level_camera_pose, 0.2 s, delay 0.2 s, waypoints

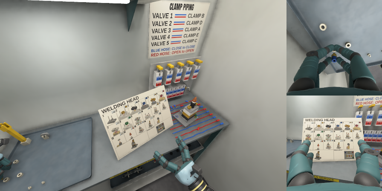R 114 459 206, -51 -7 86, 86 0 51, 112, tips 19 -66 131, 19 66 131, -19 66 131, -19 -66 131. L -646 559 141, -2 99 -13, 100 2 -2, 0, tips 19 5 131, 19 -6 131, -19 -12 131, -19 13 131. Base. Camera 1470, 0 62 78, 100 0 0
R528615301449493586586500551112t500500500i500500500m500500500r500500500 L339640285498599487600502498000t500500500i500500500m500500500r500500500 B500500500

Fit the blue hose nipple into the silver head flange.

R528615302448493585586499552112 L340637285499599487600501498000t500494498i500510496m500509497r500492497
